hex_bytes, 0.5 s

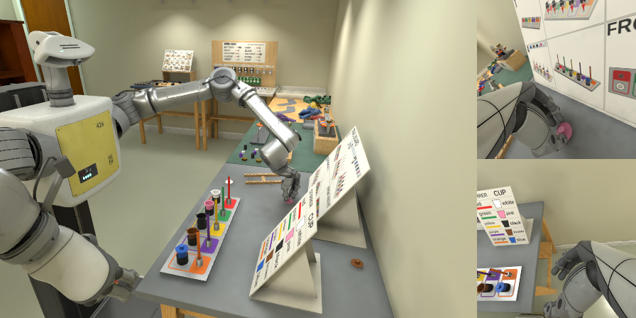R -209 357 354, -10 72 69, 76 50 -41, 47, tips 13 19 135, 26 83 135, 7 83 136, -11 44 71. L 203 551 905, -1 100 0, -68 0 -73, 20, tips 16 -33 134, 26 -69 135, 7 -70 135, -11 -43 71. Base. Camera 579, 1 40 92, 100 -1 0

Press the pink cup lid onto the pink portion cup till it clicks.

8008008008008008008A3800800800800800800800800800800800800807805830800800800D398067E97FA80183D7FD8008167F9801801810800800800
